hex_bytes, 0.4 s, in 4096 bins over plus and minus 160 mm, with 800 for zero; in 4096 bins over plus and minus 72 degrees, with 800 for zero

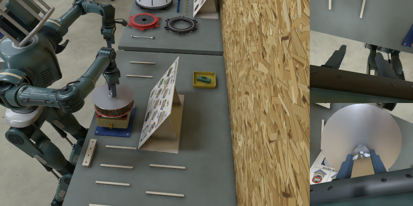R -216 992 1145, 0 100 0, -43 0 90, 40. L -254 968 1501, 0 100 0, -10 0 -100, 70. Base. Camera 2019, -1 68 73, 100 1 0

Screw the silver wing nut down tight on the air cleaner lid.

80080080080080088BB958008008008008008005C4800800800
